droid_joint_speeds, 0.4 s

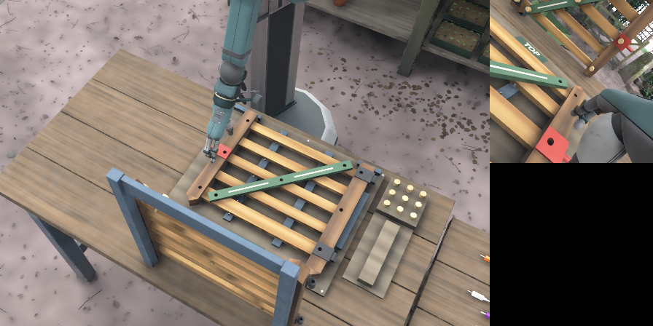R joints 66 56 101 -14 3, 314 -531 82, 3 1 -100, 37 -93 0, 88, tips 16 -7 124, 21 104 125, 5 87 125. Torso joints 797. Base. Camera 1055 -1014 1397, -42 32 -85, 62 79 0

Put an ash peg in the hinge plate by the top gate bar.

[-0.03, -0.01, 0.02, -0.02, 0.00, 0.00, -0.002, 0.016, 0.001, 0.002, -0.011, 0.001, 0.000, -0.003, 0.000, 0.000, 0.000, 0.000, 0.000]
